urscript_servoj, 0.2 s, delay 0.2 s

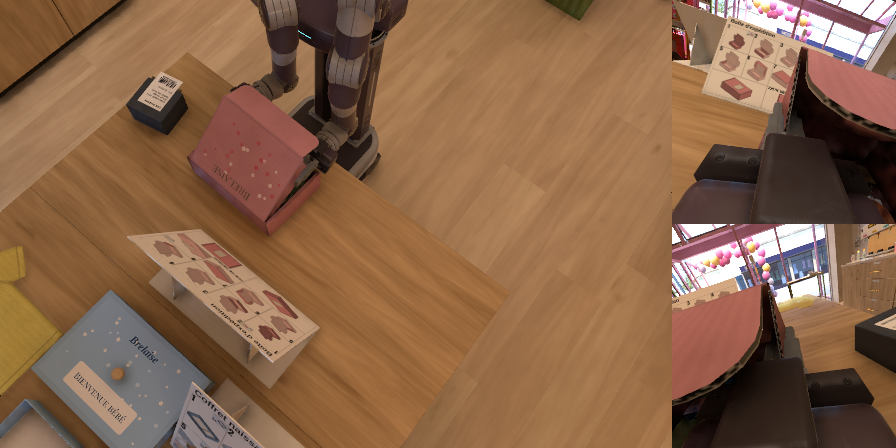R joints -57 65 44 80 66 -99 14, 431 15 141, 99 -14 9, -13 -99 -10, 7. L joints 25 43 96 53 -21 -107 3, 433 279 135, 99 8 10, 7 -99 12, 7. Torso joints 808. Base. Camera 864 704 1355, -31 -20 -93, -63 78 4
servoj([-0.9984, 1.1336, 0.7652, 1.3921, 1.1529, -1.7218, 0.2439]) # right
rq_move(237) # right
servoj([0.4338, 0.7499, 1.6732, 0.9209, -0.3637, -1.8633, 0.0449]) # left
rq_move(237) # left
set_torso([0.808])
set_base([0.000, 0.000, 0.0000])

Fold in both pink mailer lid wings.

servoj([-1.0053, 1.2037, 0.7574, 1.3247, 1.1765, -1.7700, 0.2568]) # right
rq_move(243) # right
servoj([0.4358, 0.9028, 1.5153, 0.9978, -0.3690, -1.9705, 0.0251]) # left
rq_move(243) # left
set_base([0.000, 0.000, -0.0004])
